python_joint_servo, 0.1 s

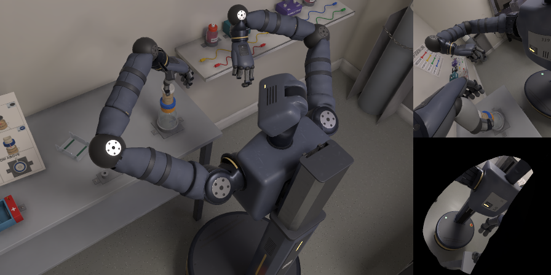R joints 118 37 -90 95 -28 106 92, 371 -130 1062, 0 0 -100, -94 34 0, 44, tips 15 18 125, 23 76 125, 6 76 125, -10 40 66, -21 39 60. L joints 138 50 -104 102 146 -76 -36, 403 134 1116, 0 0 -100, -1 100 0, 60, tips 15 -9 124, 21 -84 126, 4 -84 125, -12 -85 122, -27 -87 109. Torso joints 548. Base. Camera -382 665 2063, 47 -41 -78, -58 -81 8
right.servo_j([2.054, 0.640, -1.579, 1.665, -0.483, 1.848, 1.598])
right.gripper.move(0.044)
right.move_thumb(0.015, 0.018, 0.125)
right.move_index(0.023, 0.076, 0.125)
right.move_middle(0.006, 0.076, 0.125)
right.move_ring(-0.010, 0.040, 0.066)
right.move_little(-0.021, 0.039, 0.060)
left.servo_j([2.408, 0.872, -1.824, 1.778, 2.555, -1.319, -0.632])
left.gripper.move(0.060)
left.move_thumb(0.015, -0.009, 0.124)
left.move_index(0.021, -0.084, 0.126)
left.move_middle(0.004, -0.084, 0.125)
left.move_ring(-0.012, -0.085, 0.122)
left.move_little(-0.027, -0.087, 0.109)
torso.move(0.548)
base.move(0.000, 0.000, 0.000)

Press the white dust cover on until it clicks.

finish()
